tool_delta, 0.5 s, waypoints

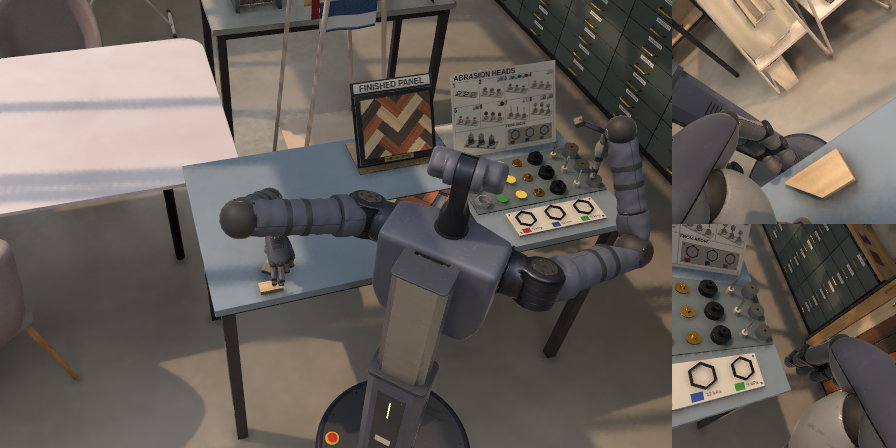R 789 1170 1399, 0 100 0, 47 0 88, 96, tips 15 -12 123, 21 106 124, 4 106 125, -13 107 122, -28 104 102. L -108 1478 1221, 0 100 0, -30 0 95, 48, tips 15 -16 124, 24 -78 125, 7 -78 125, -10 -40 66, -22 -39 59. Base. Camera 1530, 3 72 69, 100 -5 0

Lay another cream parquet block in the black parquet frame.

R501500500t500500500 L528489513500501500501t500500500m500500500r500500500l500500499 B500500500
